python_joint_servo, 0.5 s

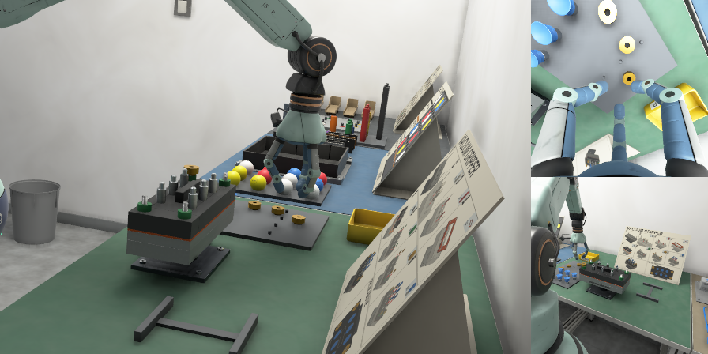R joints -19 46 72 -3 55 15, 564 199 85, -1 -1 -100, 100 10 -1, 38, tips 0 -27 147, 24 14 147, -23 13 147. Torso joints 275. Base. Camera 529 -1017 401, -2 97 -24, 99 4 10
arm.servo_j([-0.331, 0.810, 1.264, -0.060, 0.952, 0.267])
arm.gripper.move(0.038)
arm.move_thumb(0.000, -0.027, 0.147)
arm.move_index(0.024, 0.014, 0.147)
arm.move_middle(-0.023, 0.013, 0.147)
torso.move(0.275)
base.move(0.000, 0.000, 0.000)

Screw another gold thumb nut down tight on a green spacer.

arm.servo_j([-0.335, 0.913, 1.172, -0.056, 0.932, 0.067])
arm.move_middle(-0.023, 0.013, 0.146)
